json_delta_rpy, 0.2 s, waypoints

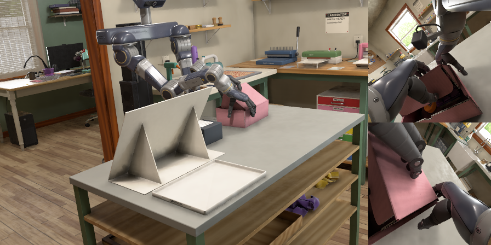R 651 -41 916, -6 6 -100, 75 66 -1, 90, tips 15 -6 125, 21 99 125, 4 99 125, -13 99 122, -28 100 105. L 561 17 986, 47 3 -88, -88 -6 -47, 61, tips 15 -10 125, 21 -85 126, 4 -86 126, -13 -84 121, -27 -83 109. Base. Camera 1645 -1496 1385, -66 70 -27, 74 66 -9

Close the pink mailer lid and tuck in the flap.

{"right": {"position": {"x": -0.4, "y": -0.1, "z": 0.0}, "rotation": {"roll": 0.0, "pitch": -0.1, "yaw": 0.1}, "thumb": {"thumb_x": 0.1, "thumb_y": 0.1, "thumb_z": 0.0}, "index": {"index_x": 0.4, "index_y": -0.9, "index_z": 0.2}, "middle": {"middle_x": 0.0, "middle_y": 0.2, "middle_z": 0.0}, "ring": {"ring_x": 0.0, "ring_y": 0.2, "ring_z": 0.0}, "little": {"little_x": 0.0, "little_y": 0.3, "little_z": 0.4}}, "left": {"position": {"x": -3.5, "y": -0.9, "z": -4.5}, "rotation": {"roll": 0.0, "pitch": 0.5, "yaw": 0.0}, "grip": 0.48, "thumb": {"thumb_x": 0.6, "thumb_y": -5.2, "thumb_z": 0.0}, "index": {"index_x": 0.0, "index_y": 2.3, "index_z": 0.0}, "middle": {"middle_x": 0.0, "middle_y": 2.5, "middle_z": -0.5}, "ring": {"ring_x": 0.0, "ring_y": 1.7, "ring_z": -0.1}, "little": {"little_x": -0.1, "little_y": 0.0, "little_z": 0.0}}, "base": {"forward": 0.1, "left": -0.1, "turn_left": 0.0}}
